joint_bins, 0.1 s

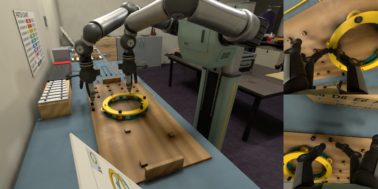R joints 106 -1 -132 52 -66 37 -130, 676 -85 880, 0 -3 -100, 8 -100 3, 25, tips 0 -23 144, 23 103 129, 0 20 146, -23 101 131. L joints 108 1 -107 93 -70 18 62, 476 -65 896, -2 -3 -100, 50 86 -3, 9, tips 0 14 145, 23 -82 144, 0 -12 147, -23 -81 144. Torso joints 662. Base. Camera 769 685 1239, -39 -81 -43, -90 44 0

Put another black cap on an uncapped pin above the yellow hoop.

128 128 128 128 128 128 128 51 128 128 128 128 128 128 128 128 128 128 128 128 129 128 126 128 130 129 128 0 128 128 128 128 128 128 128 128 128 128 128 128 128 128 128 128
